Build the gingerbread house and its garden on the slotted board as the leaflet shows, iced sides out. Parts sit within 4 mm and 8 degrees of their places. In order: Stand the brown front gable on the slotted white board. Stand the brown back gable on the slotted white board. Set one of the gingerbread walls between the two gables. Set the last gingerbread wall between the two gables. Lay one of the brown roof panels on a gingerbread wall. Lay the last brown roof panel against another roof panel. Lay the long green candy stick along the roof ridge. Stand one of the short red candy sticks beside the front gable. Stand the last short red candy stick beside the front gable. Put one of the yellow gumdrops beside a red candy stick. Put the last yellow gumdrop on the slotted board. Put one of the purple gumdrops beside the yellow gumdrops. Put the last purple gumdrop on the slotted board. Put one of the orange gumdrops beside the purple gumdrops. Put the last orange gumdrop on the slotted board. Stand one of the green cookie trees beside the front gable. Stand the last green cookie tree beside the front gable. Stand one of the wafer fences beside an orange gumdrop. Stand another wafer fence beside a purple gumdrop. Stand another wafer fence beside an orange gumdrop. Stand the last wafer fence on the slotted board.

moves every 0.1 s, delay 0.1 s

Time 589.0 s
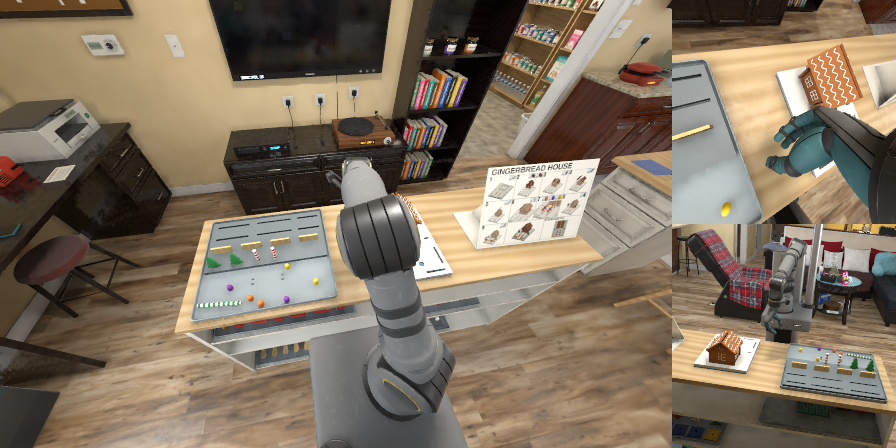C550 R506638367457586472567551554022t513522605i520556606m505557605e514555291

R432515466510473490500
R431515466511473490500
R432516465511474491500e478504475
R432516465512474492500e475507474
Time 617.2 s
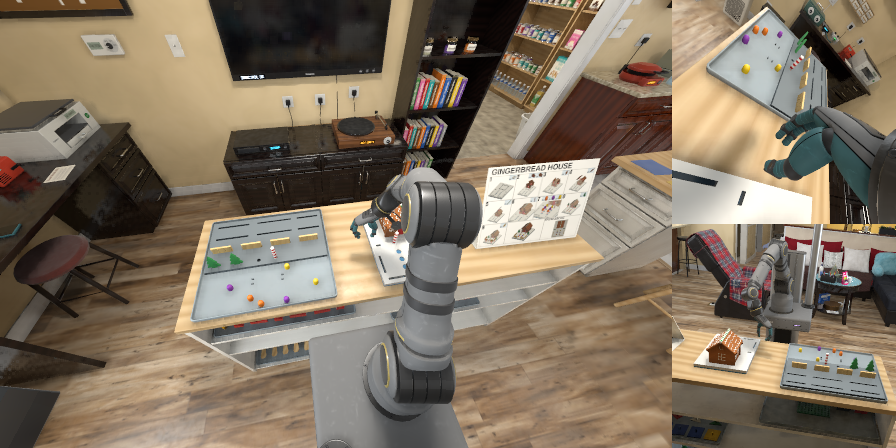C550 R524651367517598496404517520032t512517605i520561605m506562605e535557303

R441500495495540492500
R439500495502540494500
R438501494508538495500
R438501493514535495500
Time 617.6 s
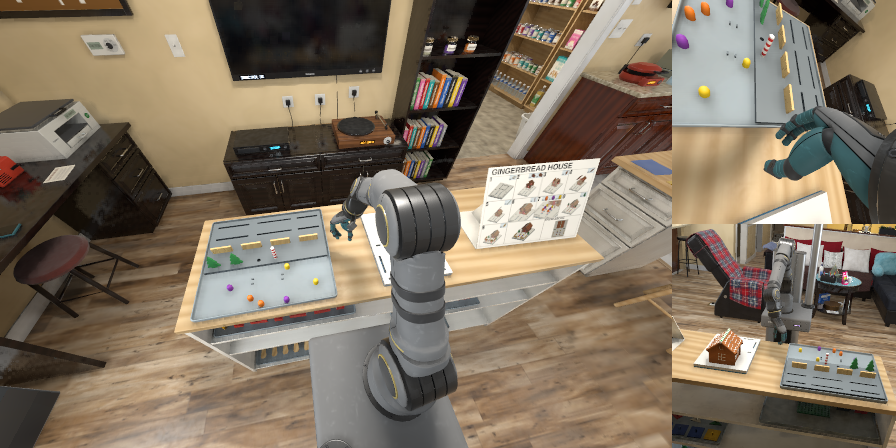C550 R506651365523595481423530556032t512517605i520561605m506562605e526555298

R438500491519531494500
R437500491523526492500
R436500491525523490500e434516457
R434499492525521488500
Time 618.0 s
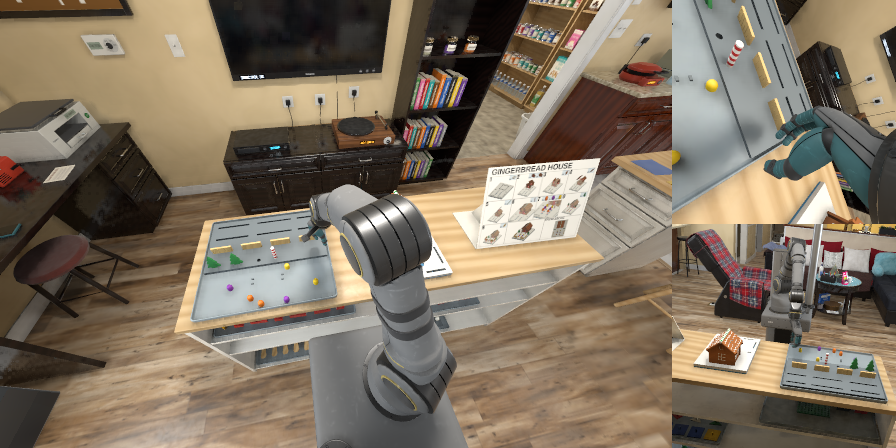C550 R486652363525596488450523584032t512517605i520561605m506562605e513554289

R431498493524521486500
R429497494520519487500
R429498494515516490500
R439500493509511494500
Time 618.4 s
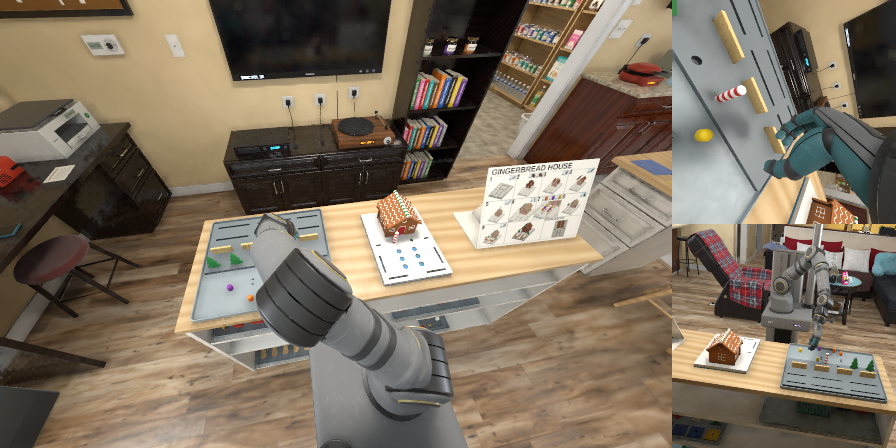C550 R466652361537593504473507596032t512517605i520561605m506562605e490565276

R452501493
R469501495
hold
hold
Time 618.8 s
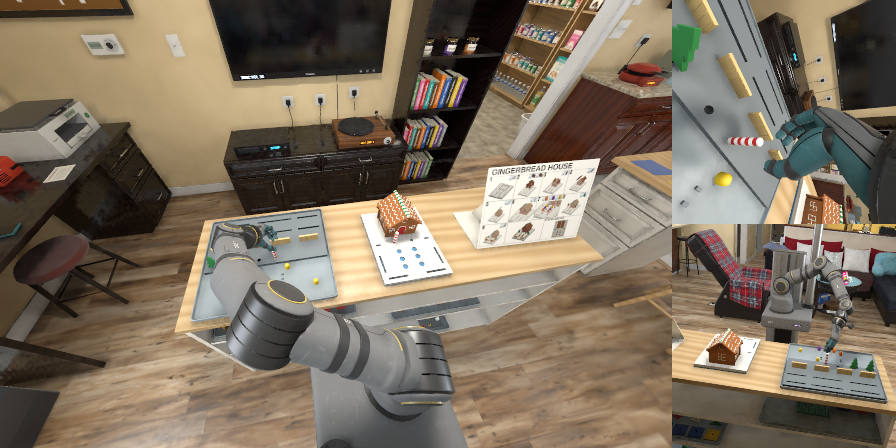C550 R449652359543590507482500598032t512517605i520561605m506562605e481576274

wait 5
R501500501
hold
hold
R501510502
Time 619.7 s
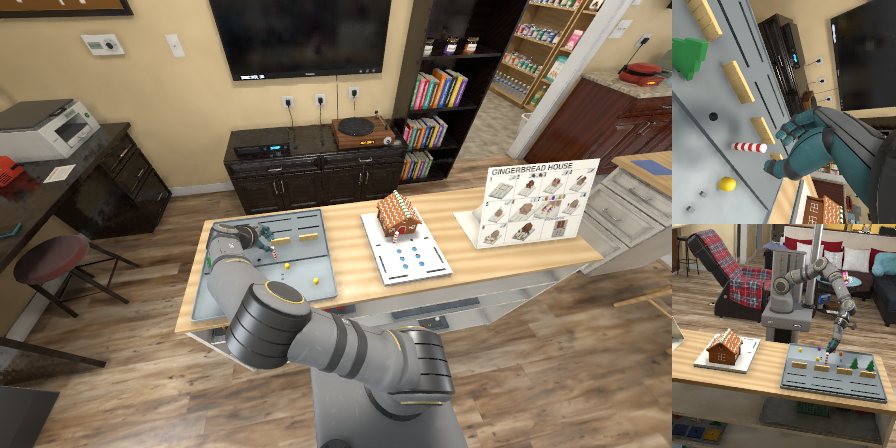C550 R447652359543590507483500598032t512517605i520561605m506562605e480577275

R501520503t500504500i500497500m500498500
R501527503501501500500t500506500i500495500m500495500
R500525502t500506500i500495500
R501517501t500505500i500495500m500495500
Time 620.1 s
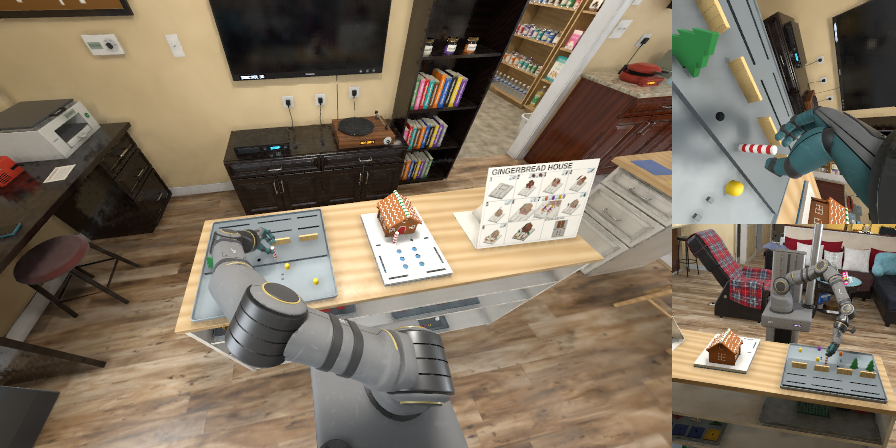C550 R447658360543590508483500599025t513521605i520558605m506558605e479580275

R501509501500500500500t500504500i500495500m500495500
Rt500504500i500495500m500495500
Rt500504500i500495500m500495500
R501500500t500505500i500494500m500495500
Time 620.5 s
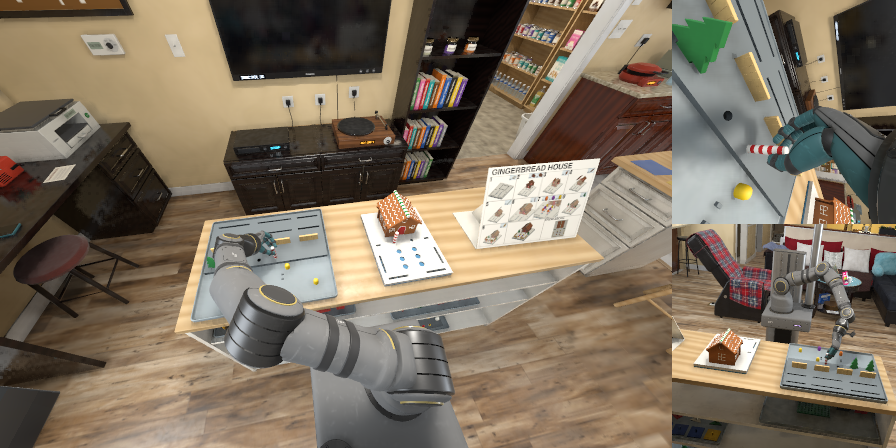C550 R447661360543590508483500599014t513526605i520552605m506552605e477583276

Rt500505500i500494500m500495500
R501497500t500505500i500494500m500495500
R501494500t500500499i499500500m500495500
R501490501t501507498i499496499m500498499
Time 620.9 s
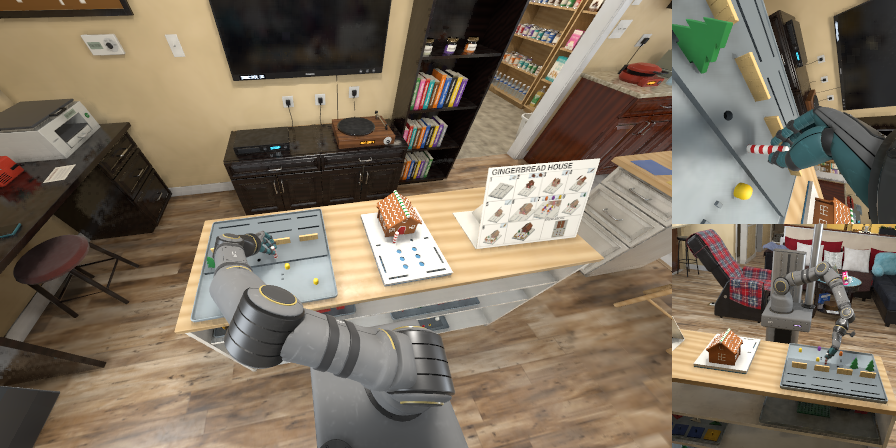C550 R447661360543590508483500599007t512528605i521548606m506548606e477583276

R501486501t501513496i498494498m499497498
R501482501t501517495i498492497m499496497
R501481500m499495497
R501485500i498490496m500493497
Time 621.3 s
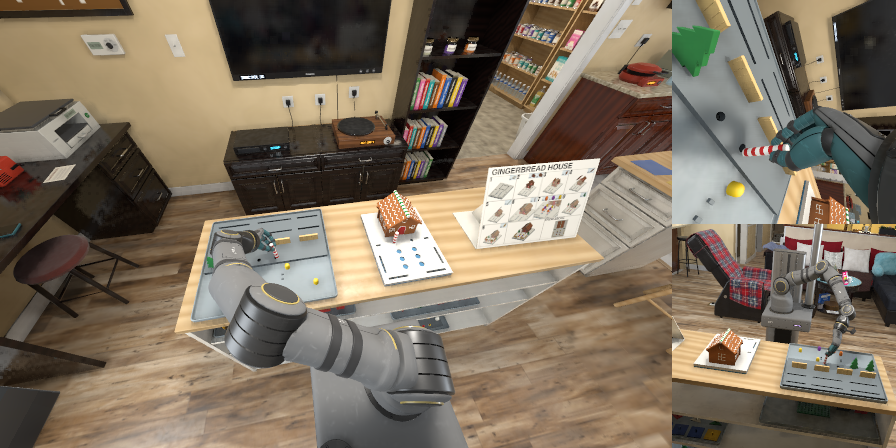C550 R447657360543590508483500599004t512531605i520548606m505547605e479581275

hold
hold
hold
Rt502510497i498492498m499496498
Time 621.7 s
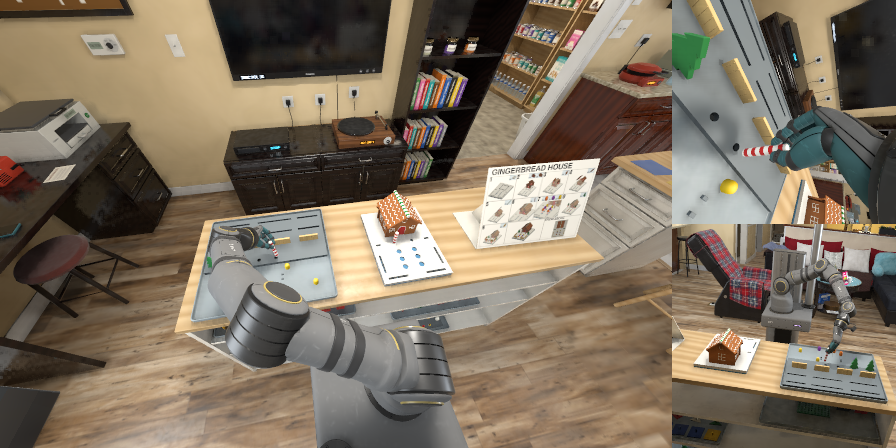C550 R447654360543590508483500599004t512531605i521547606m506547605e480579275

hold
R502498500i498492497
R511495501
R521490501500498500500
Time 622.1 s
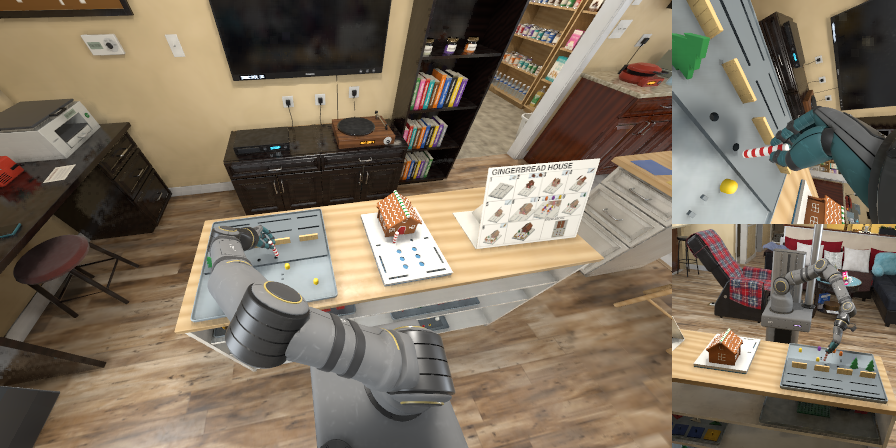C550 R447654360543590508483500599004t512530605i521547606m505547605e480579275

R535485502500492502500
R546481502500484504500
R554480502497477507500t503512496m500495498
R558481501494472509500t503513495i497491496m500495497
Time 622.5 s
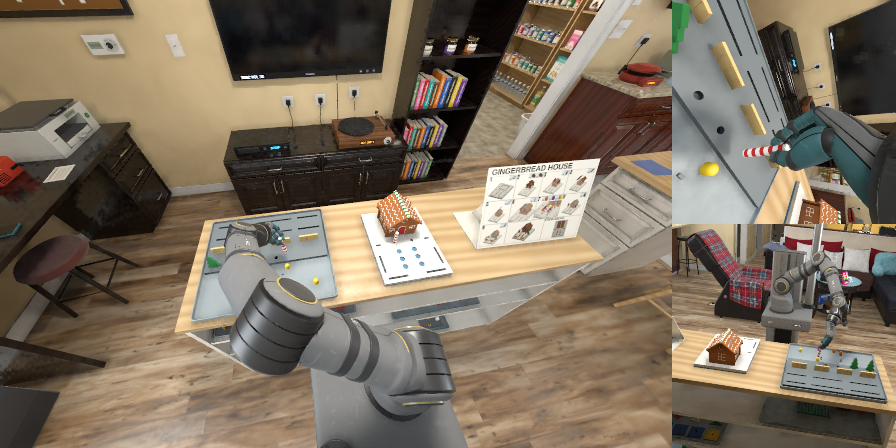C550 R458649361540591512473499596004t512530605i521547606m505547605e485571272

R553487500491473510500t503515495m500494497
R545491499490475509500
R539493500490478508500
R535493501491480507500
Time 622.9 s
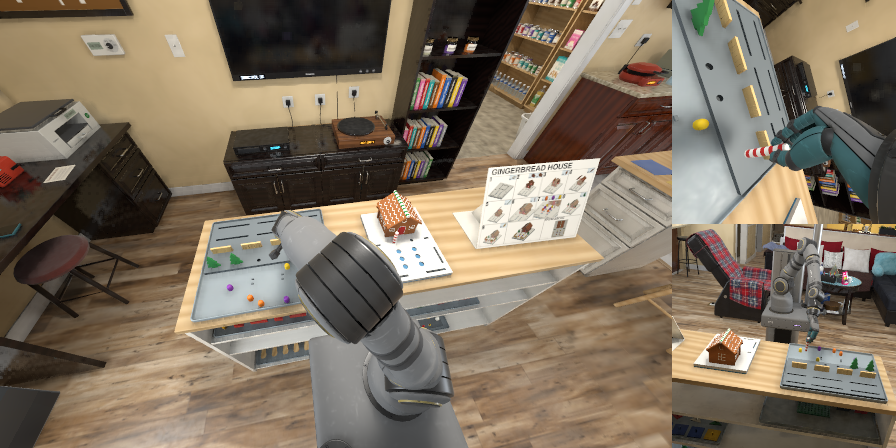C550 R473646361527596513447504585004t512531605i520547606m505546605e505555277

R534492503491481506500
R532492503491481506500
R532494503491481505500e531496511
R537496503490477506500e524499511
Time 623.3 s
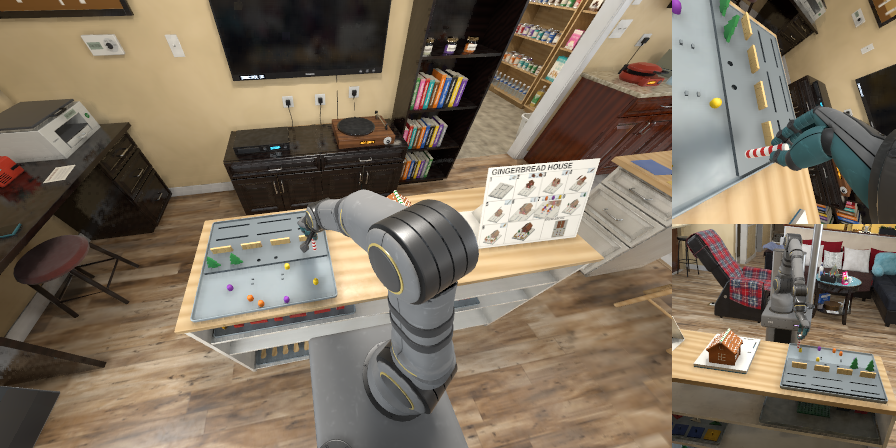C550 R484644361519598507430508571004t512531605i520548606m505546605e523550284

R545497504489471506500
R549498505490468507500
R548498505492469507500
R541499504495474506500
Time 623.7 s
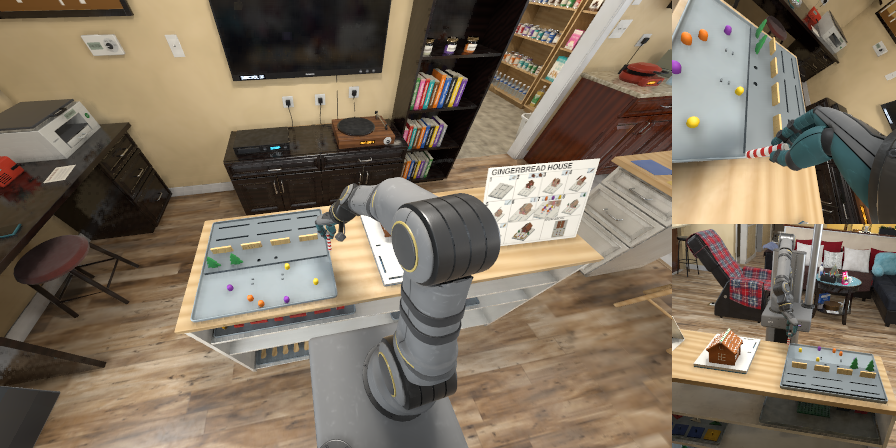C550 R499643361511599500410510543003t512531605i520548606m505546605e531550289

R532500503497480504500
R521500502499487503500
R512500501
hold
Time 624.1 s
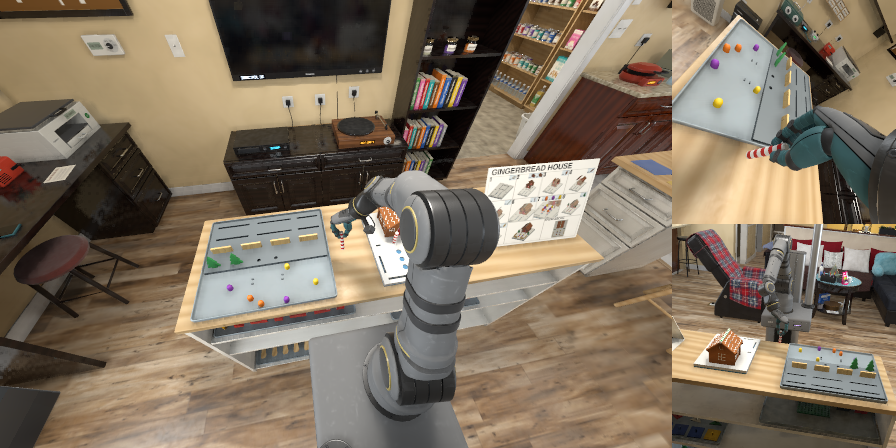C550 R507643362507600499404507527003t512531605i520548606m505546605e533552293

hold
hold
hold
B500497500
B501486500
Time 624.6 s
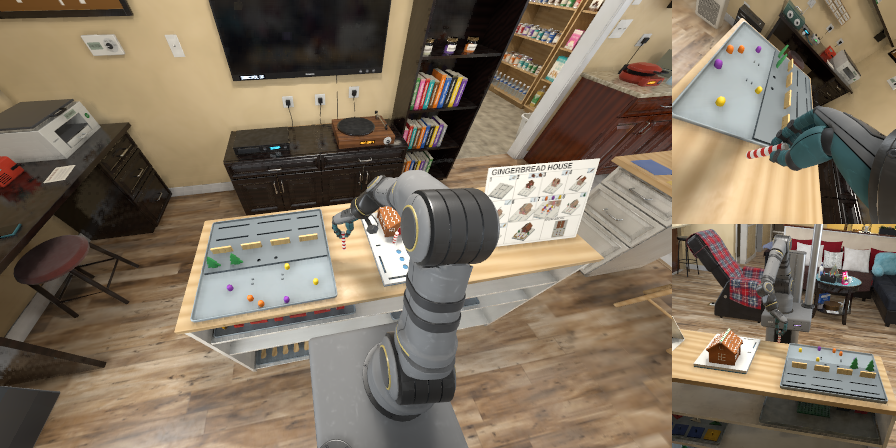C550 R508643362507600500404507525003t512531605i520548606m505546605e534552294

B502473500
B503465499
B503468499
B502481500
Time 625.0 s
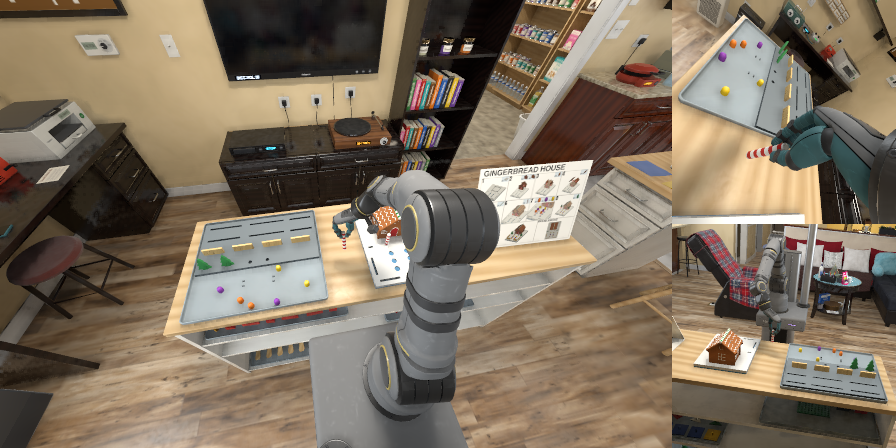C550 R508643361507600500404507526003t512531605i520548606m505546605e534551292

R497500500
hold
hold
hold
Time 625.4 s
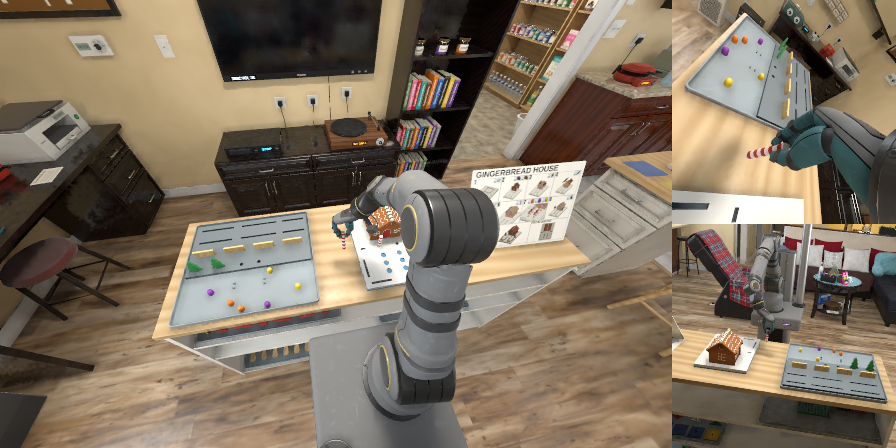C549 R504644362507600499404507525003t512531605i520548606m505546605e531552293

hold
hold
R508500500500496501500
R517501499501491503500
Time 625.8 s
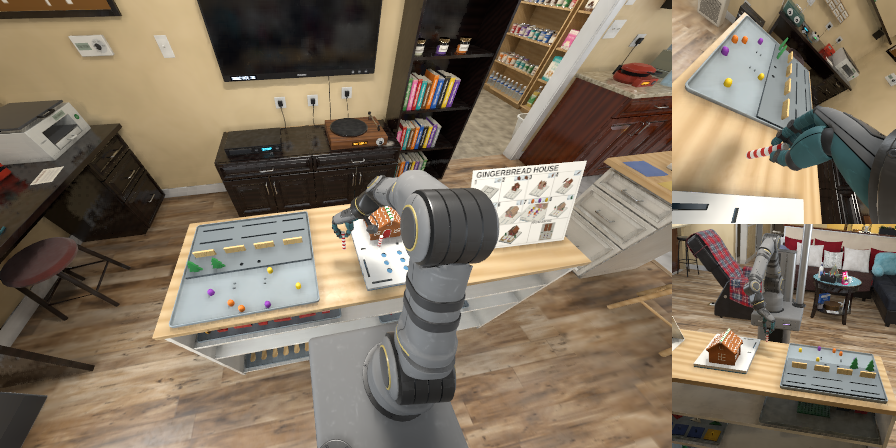C549 R505644362507600500404507525003t512531605i520548606m505546605e531552293

R530501500503485506500
R541502500505480509500
R552502502508476512500
R560502503511475516500
